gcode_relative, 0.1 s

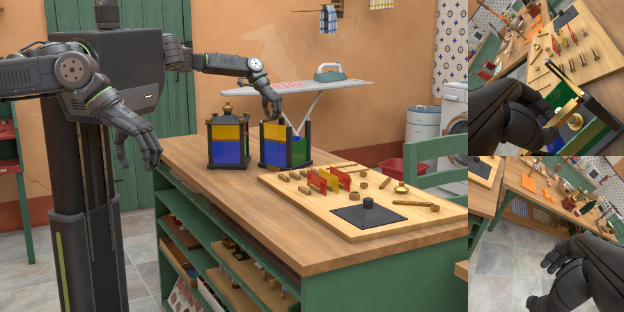R 416 -342 302, 0 0 -100, 94 34 0, 40, tips 13 13 104, 18 66 105, 3 66 106, -10 66 102, -23 68 92. L 191 678 185, 1 3 -100, -97 26 0, 8, tips 13 -30 103, 19 -51 105, 5 -50 104, -8 -36 47, -18 -35 43. Base. Camera 1060 -1078 572, -49 83 -26, 86 50 -3

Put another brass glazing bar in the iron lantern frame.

T1 G91 G1 X0.0 Y0.0 Z0.0 A0.0 B0.0 C0.0 S40.4
T2 G91 G1 X0.1 Y0.2 Z-1.0 A0.0 B0.0 C0.0 S0.0
